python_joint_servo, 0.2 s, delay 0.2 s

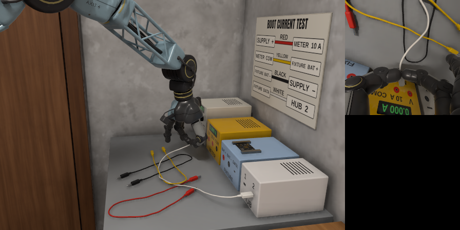R joints 1 56 19 69 -19 44 -76, 951 162 872, 23 9 -97, -12 99 6, 0, tips 0 -14 158, 30 94 176, 0 9 161, -30 95 176. Torso joints 464. Camera 390 -631 1261, 50 82 -28, 85 -52 0
arm.servo_j([0.015, 0.975, 0.333, 1.208, -0.325, 0.760, -1.326])
arm.gripper.move(0.000)
arm.move_thumb(0.000, -0.014, 0.158)
arm.move_index(0.030, 0.094, 0.176)
arm.move_middle(0.000, 0.009, 0.161)
arm.move_ring(-0.030, 0.095, 0.176)
torso.move(0.464)

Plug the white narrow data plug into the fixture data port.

arm.servo_j([0.071, 0.879, 0.228, 1.390, -0.297, 0.644, -1.134])
arm.move_thumb(0.000, -0.006, 0.154)
arm.move_middle(0.000, -0.005, 0.153)
